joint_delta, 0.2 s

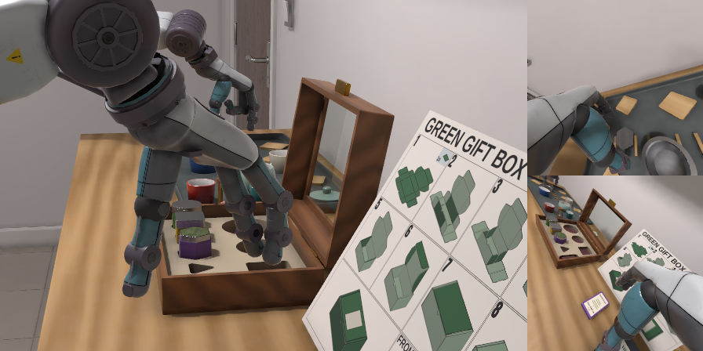R joints 94 88 -49 99 105 -69 -22, 647 -565 165, 0 0 -100, 85 53 0, 119, tips 21 -14 152, 30 130 154, 6 130 155. L joints 132 69 -103 88 64 -63 55, 832 570 64, 0 0 -100, -88 -47 0, 58, tips 22 -4 154, 22 -109 155, 8 -55 93. Torso joints 361. Base. Camera 582 -1235 423, 17 95 -26, 98 -17 1

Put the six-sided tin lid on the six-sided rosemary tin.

Rt500500500i500500500m500500500 L491500500500495507505487t500491498i500510491m500500500
